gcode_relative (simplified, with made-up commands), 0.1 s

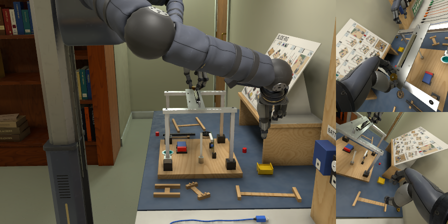R 529 -262 1034, 4 13 -99, 31 94 14, 44, tips 15 18 124, 24 76 125, 6 76 125, -10 40 66, -21 39 60. L 369 106 1074, 1 0 -100, -80 60 0, 18, tips 14 -30 124, 24 -63 125, 6 -64 125, -10 -43 56, -22 -42 50. Base. Camera 251 -1112 1362, 1 95 -30, 100 -2 -2

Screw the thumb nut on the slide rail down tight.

T1 G91 G1 X0.0 Y0.0 Z0.0 A0.0 B0.0 C0.0 S43.9
T2 G91 G1 X0.0 Y0.0 Z0.0 A-0.1 B0.2 C-2.3 S2.5
